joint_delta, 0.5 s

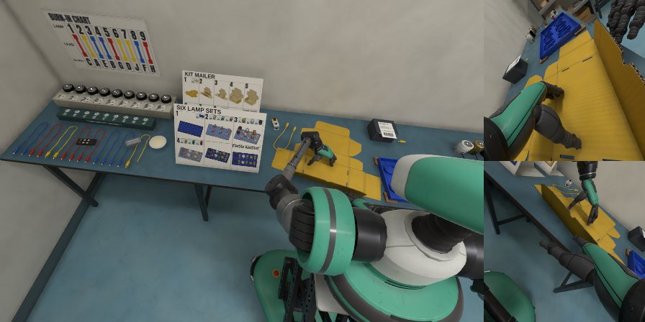R joints -12 45 -39 139 3 -63 45, 261 -77 828, -7 13 -99, 95 30 -3, 69, tips 87 64 91, 27 143 97, 4 153 103, -18 144 99, -38 122 86. L joints 43 11 -36 62 63 -71 -63, 532 22 815, 1 -3 -100, -13 99 -3, 96, tips 15 11 123, 21 -106 124, 4 -106 125, -13 -107 122, -28 -104 102. Torso joints 314. Base. Camera -171 385 1746, 58 4 -82, 13 -99 5

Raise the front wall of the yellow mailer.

R503499500499503499498461t468540483i500500500m500500500r500501499l499501499 L502496494482494499496491t499497501m501516503 B500500500
